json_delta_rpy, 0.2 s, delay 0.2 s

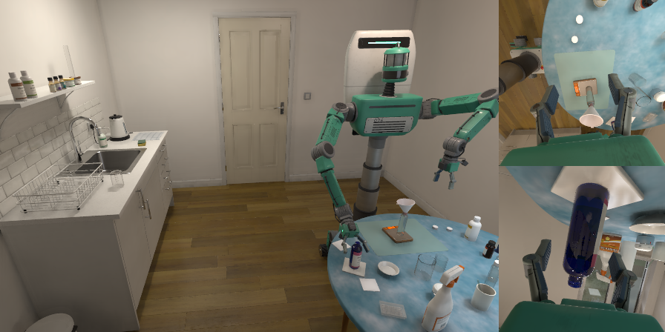R 715 -400 96, 90 -1 -43, 1 100 0, 90. L 487 133 310, 0 0 -100, 98 17 0, 80. Base. Camera 1752 -969 1010, -91 6 -40, 7 100 -1

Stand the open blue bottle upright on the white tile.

{"right": {"position": {"x": -38.8, "y": 0.2, "z": 23.4}, "rotation": {"roll": 0.1, "pitch": 0.1, "yaw": -0.1}}}
